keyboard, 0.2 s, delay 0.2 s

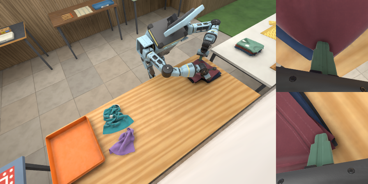R 630 1019 829, 60 80 7, 13 0 -99, 0. L 615 1018 1096, 0 100 0, -90 0 44, 0. Base. Camera 1874, -7 82 56, 100 8 0

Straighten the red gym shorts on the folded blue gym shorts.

R> d1 f1 L> d1 f1 s1
